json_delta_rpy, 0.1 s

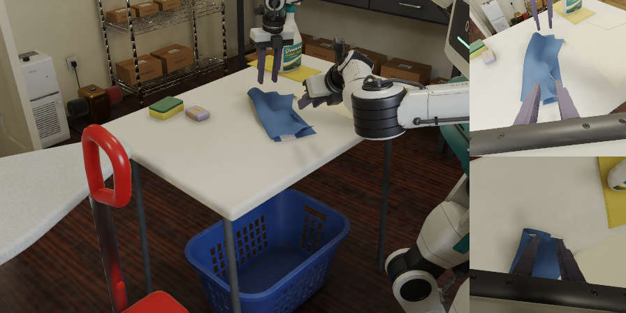R 506 -586 57, 9 -8 -99, -93 -36 -6, 37. L 407 -293 105, 29 -70 -65, -94 -35 -5, 30. Camera 561 944 687, 3 -86 -51, -100 -2 -3

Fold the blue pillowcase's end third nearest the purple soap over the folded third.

{"right": {"grip": 0.27}}
